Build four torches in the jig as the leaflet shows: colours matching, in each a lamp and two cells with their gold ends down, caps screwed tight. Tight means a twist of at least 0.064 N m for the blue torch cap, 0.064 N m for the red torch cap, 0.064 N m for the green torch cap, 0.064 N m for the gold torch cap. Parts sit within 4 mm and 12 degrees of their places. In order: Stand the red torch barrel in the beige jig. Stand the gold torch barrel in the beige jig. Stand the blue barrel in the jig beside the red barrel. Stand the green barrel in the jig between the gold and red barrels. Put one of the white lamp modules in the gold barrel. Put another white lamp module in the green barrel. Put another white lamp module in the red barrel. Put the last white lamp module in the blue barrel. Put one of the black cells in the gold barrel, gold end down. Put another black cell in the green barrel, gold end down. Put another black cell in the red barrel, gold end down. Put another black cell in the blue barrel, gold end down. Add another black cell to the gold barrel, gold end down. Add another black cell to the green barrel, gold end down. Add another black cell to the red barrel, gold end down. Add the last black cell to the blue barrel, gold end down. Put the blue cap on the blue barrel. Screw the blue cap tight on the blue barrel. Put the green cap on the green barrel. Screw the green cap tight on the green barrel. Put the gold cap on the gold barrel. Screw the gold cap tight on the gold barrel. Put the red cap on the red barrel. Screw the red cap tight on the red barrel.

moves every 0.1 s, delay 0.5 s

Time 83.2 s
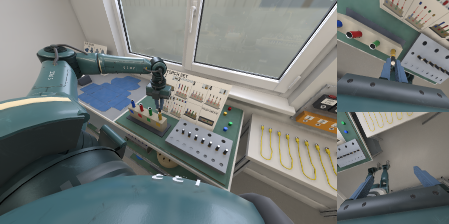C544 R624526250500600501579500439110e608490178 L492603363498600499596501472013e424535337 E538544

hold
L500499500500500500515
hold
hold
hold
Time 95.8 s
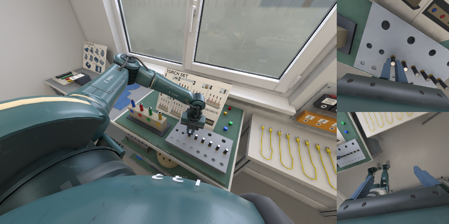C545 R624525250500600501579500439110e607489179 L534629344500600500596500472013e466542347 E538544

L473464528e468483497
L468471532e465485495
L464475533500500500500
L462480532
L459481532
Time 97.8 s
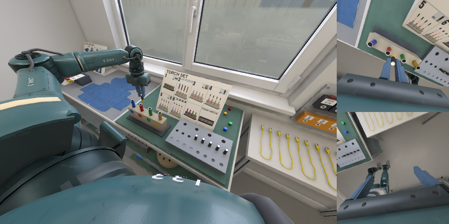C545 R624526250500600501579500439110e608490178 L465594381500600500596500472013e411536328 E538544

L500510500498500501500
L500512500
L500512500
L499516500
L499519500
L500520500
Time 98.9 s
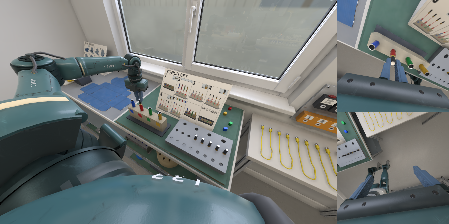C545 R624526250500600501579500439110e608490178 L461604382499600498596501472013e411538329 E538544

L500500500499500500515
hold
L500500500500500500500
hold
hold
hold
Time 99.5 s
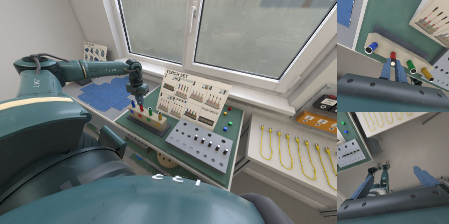C545 R624526250500600501579500439110e608490178 L461609382499600498596500472013e411538329 E538544

L507494496
L515488491
L529486485
L540489479
L547493475
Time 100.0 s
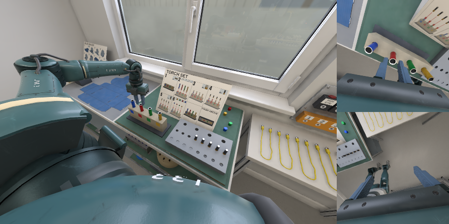C545 R624526250500600501579500439110e608490178 L461609382499600498596500472028e412538329 E538544

L548497474e521491514
L548499473501500499500e525489515
L547500474e527491515
L547502474
L548504474
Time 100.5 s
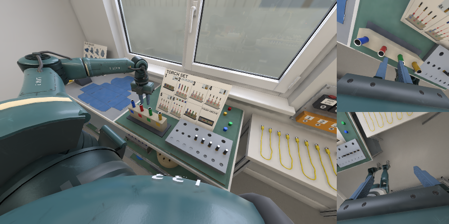C545 R624526250500600501579500439110e608490178 L475604375499600498596501472028e416537333 E538544

L548507474
L547508474
L547510474
L547512475e547500509
L546515476
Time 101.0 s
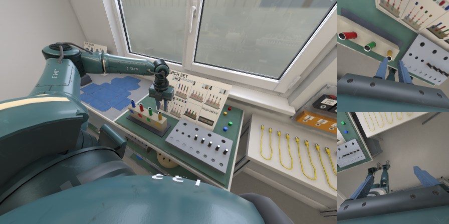C544 R624526250501600501579500439110e607490179 L497603362499600499596500472028e428533340 E538544

L544519476501500499500
L539526478
L533530482
L522528488
L511522495
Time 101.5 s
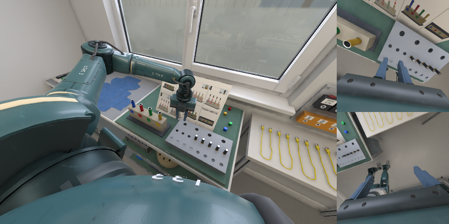C545 R624526250501600501579500439110e607490178 L525609348499600499596500472028e456533347 E538544

L503512499
L500504500
hold
hold
L499507500
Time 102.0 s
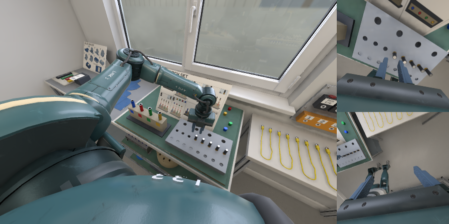C545 R624526250500600501579500439110e607490178 L541621339500600500596500472028e471539347 E538544

L499513500
L499516500
L500513500
L500508500
hold
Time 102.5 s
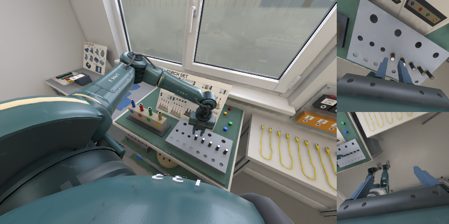C545 R624526250500600501579500439110e607490178 L542625339500600500596500472028e473541347 E538544

hold
L500500500500500500481
hold
hold
hold
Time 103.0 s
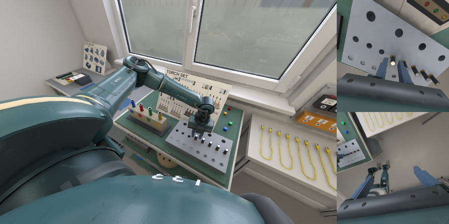C545 R624526250500600501579500439110e607490178 L542630338500600500596500472028e474544346 E538544

hold
hold
L500500500500500500495
L500500500500500500504
hold
hold
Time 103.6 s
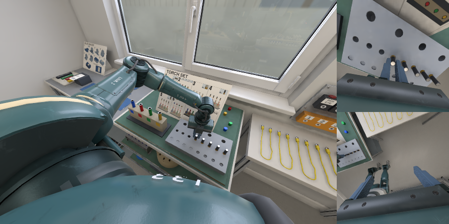C545 R624526250500600501579500439110e607490178 L542630338500600500596500472013e474544346 E538544

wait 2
L500489501
L498478504e495484502
L489472516
L479473530
L472475539
L470478542
L468481542
L467482541
L465483539
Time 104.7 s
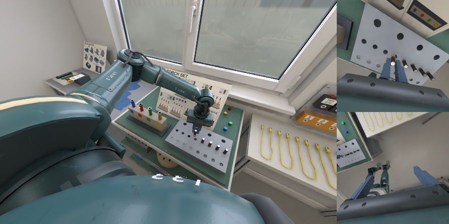C544 R624526250500600501579500439110e607490179 L539621343500600500596500472013e471539347 E538544

L463483538
L460484535e471493494
L458484532
L455484529
L453485525
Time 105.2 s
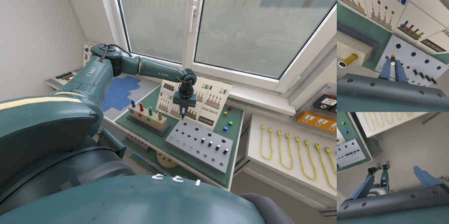C545 R624526250500600501579500439110e607490178 L520610366500600500596499472013e450535346 E538544

L451486522
L449487518
L448488515
L447488511
L446490508
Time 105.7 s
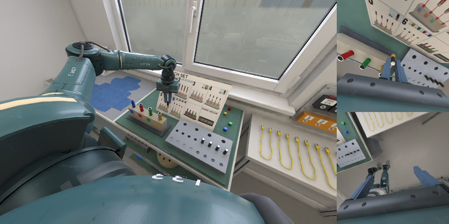C545 R624526250500600501579500439110e608490178 L500603381500600500596500472013e438533344 E538544

L446491506
L446494505
L449497503
L461502502
L475506501
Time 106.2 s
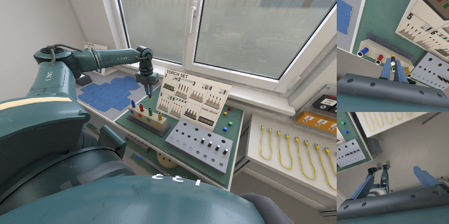C545 R624526250500600501579500439110e608490178 L470595389500600500596499472013e418535334 E538544

L489505501
hold
hold
hold
L500506499499500500500
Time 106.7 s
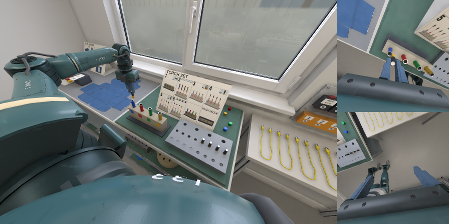C544 R624526250500600501579500439110e608490178 L448595390500600500596500472013e409538327 E538544

L500511499499500501500
L500513500499500501500
L500512500
L500515500
L500519500
L500520500
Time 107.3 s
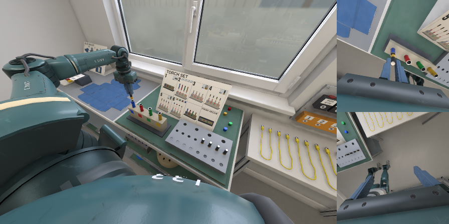C545 R624526250500600501579500439110e608490178 L446597390500600499596500472013e408538326 E538544

L500517500
L500510500500500500500
hold
hold
hold
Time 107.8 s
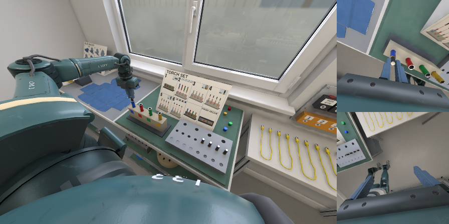C545 R624526250500600501579500439110e608490178 L447605390499600498596501472013e409539327 E538544

L500499500500500500515
hold
hold
hold
hold
hold
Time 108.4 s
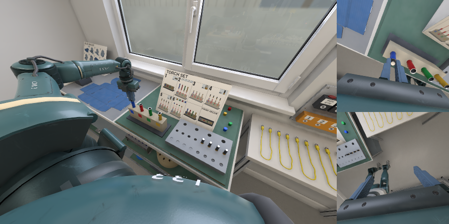C545 R624526250500600501579500439110e608490178 L446609390499600498596501472015e410540328 E538544

hold
L507493496
L515486492
L529484484
Re500500501 L540487477e505494504
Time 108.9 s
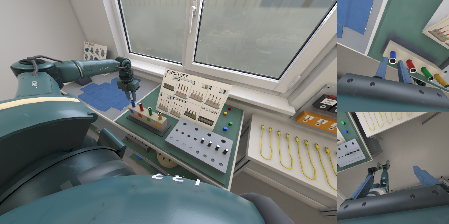C545 R624526250500600501579500439110e608490178 L446609390499600498596501472028e410540328 E538544

L547491474e509492507
L549494473
L549497472
L549499472500500499500
L549501472
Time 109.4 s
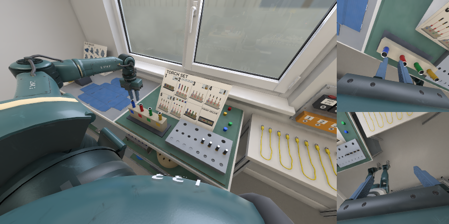C545 R624526250501600501579500439110e608490178 L457603384499600499596501472028e410538328 E538544

L549502472
L549503473e531491517
L549504473
L549505473
L548506473
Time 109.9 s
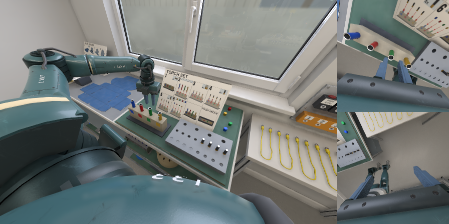C545 R624526250501600501579500439110e608490178 L483601370499600499596501472028e419535334 E538544

L548507473
L548509473
L548511473501500499500e548499508
L548513474
L547516474
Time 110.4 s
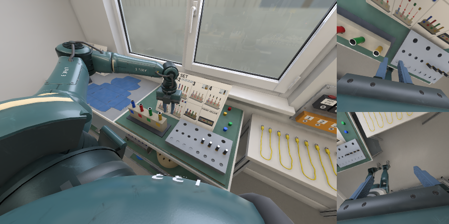C545 R624526250501600501579500439110e608490178 L509604356499600499596500472028e437533343 E538544

L545519475
L542524477
L537528480
L525527486
L512522493
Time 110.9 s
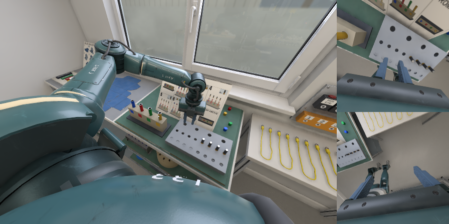C545 R624526250500600501579500439110e607490178 L534610342500600500596500472028e463533347 E538544

L503513498
hold
L500500501
hold
L500501501
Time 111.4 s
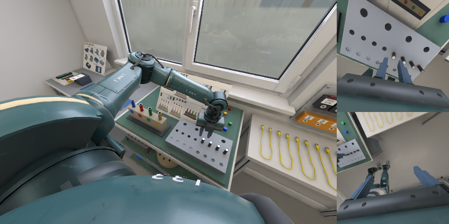C545 R624526250500600501579500439110e607490178 L550623333500600499596500472028e481541345 E538544

L499506501
L499512500e503504499
L499515500e503503499
L500514500e503504499
L500508500e503506499
hold
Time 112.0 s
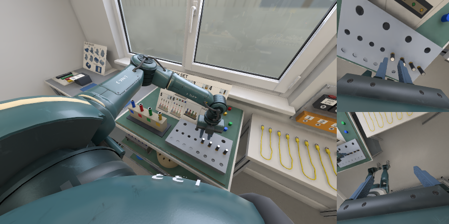C545 R624526250500600501579500439110e607490178 L551624333500600500596500472028e481542345 E538544

hold
L500501500500500500481
hold
L500500500
hold
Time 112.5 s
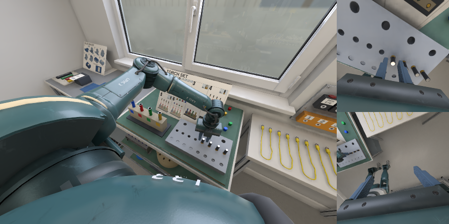C545 R624526250500600501579500439110e607490178 L550630333500600500596500472028e482545344 E538544

hold
hold
L500500500500500500495
L500500500500500500504
hold
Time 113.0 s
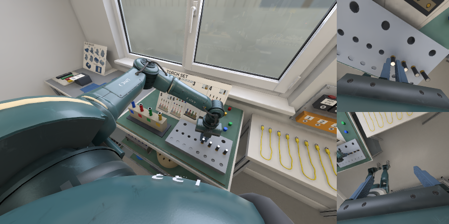C545 R624526250500600501579500439110e608490178 L550631333500600500596500472013e482545344 E538544

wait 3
L500489500
L497477502
L485467508
L472465515
L462465520500500500500
L458469521
L457472522
L456474522e453487497
L455475523e451487493
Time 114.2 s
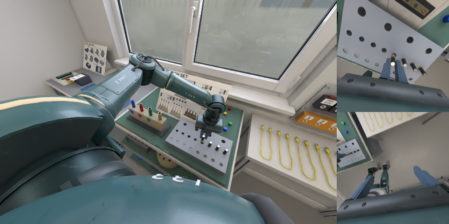C544 R624526250500600501579500439110e607490178 L546621336500600500596500472013e474538346 E538544

L454476524
L454479524
L454480524
L454484524
L456488524
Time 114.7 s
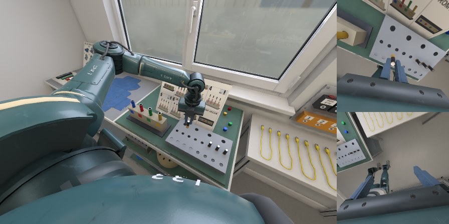C545 R624527250500600501579500439110e608490178 L524605347501600500596499472013e448531346 E538544

L466497518
L478504511
L490506505
hold
hold
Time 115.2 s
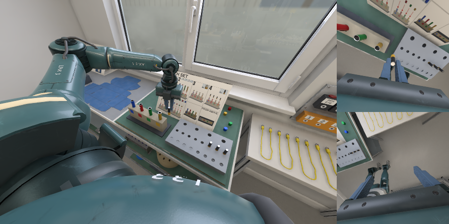C545 R624526250500600501579500439110e607490179 L500594359501600500596499472013e426531338 E538544

hold
L500505501499500500500
L500510501498500501500
L500512501
L501512500499500500500e504498502
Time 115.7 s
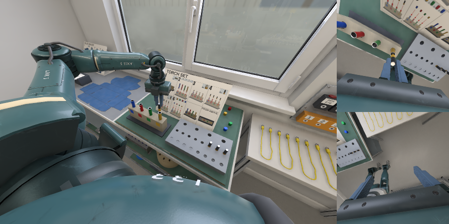C545 R624526250500600501579500439110e607490178 L492595363500600500596500472013e422533336 E538544

L501515500
L500519500
L499520500
L500517500
L500509500
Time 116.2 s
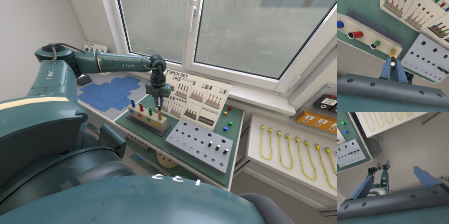C545 R624526250500600501579500439110e607490178 L492600364499600498596500472013e423533337 E538544

L500503500
hold
hold
L500500499500500500515
hold
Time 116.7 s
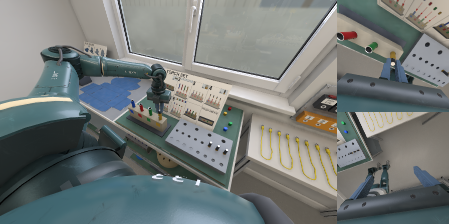C545 R624526250500600501579500439110e607490178 L492608364499600498596500472013e424535338 E538544

L500500500
hold
hold
hold
L507495496
L517491491
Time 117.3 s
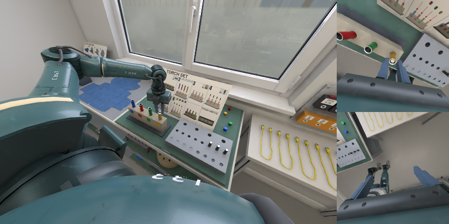C545 R624526250500600501579500439110e607490178 L492608364499600498596500472026e424535338 E538544

L532492484
L542499477
L548505474501500500500
L549507474e546497514
L548509474e547496511
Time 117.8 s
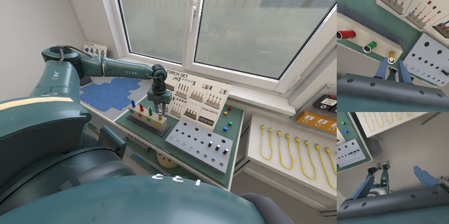C545 R624526250501600501579500439110e608490178 L495607362500600498596500472028e426534339 E538544

L548511474
L548513474
L549513475
L547515475501500499500
L547516475
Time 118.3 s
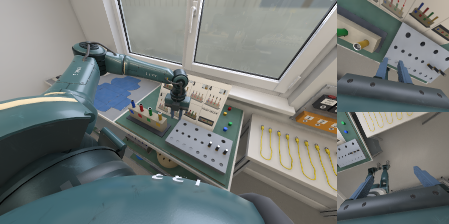C545 R624526250501600501579500439110e608490178 L516609351499600499596500472028e442534345 E538544

L546518475
L543519477e547511489
L532517483
L520514489
L509509495
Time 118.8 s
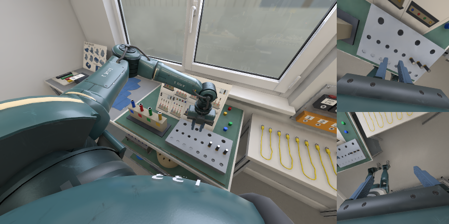C545 R624526250501600501579500439110e607490178 L542615337500600499596500472028e469535347 E538544

hold
hold
L499500501501500500500
hold
hold
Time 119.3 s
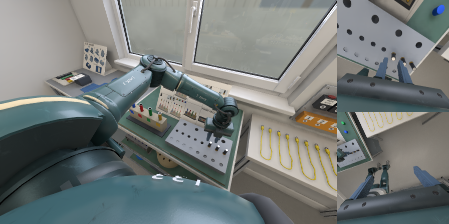C544 R624526250501600501579500439110e607490178 L559624328500600499596500472028e489542342 E538544

L500506500
L500512500
L499515500
L500513500
L500509500
